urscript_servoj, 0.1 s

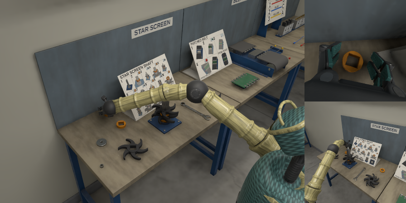R joints 121 2 25 59 99 57 94, 1086 -186 31, 55 -53 -64, -69 -72 0, 84. Torso joints 330. Base. Camera 212 806 1062, 39 -70 -60, -87 -49 0
servoj([2.1152, 0.0304, 0.4388, 1.0322, 1.7361, 1.0019, 1.6420])
rq_move(64)
set_torso([0.330])
set_base([0.000, 0.000, 0.0000])

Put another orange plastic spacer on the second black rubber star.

rq_move(155)
set_base([0.000, 0.000, 0.0002])
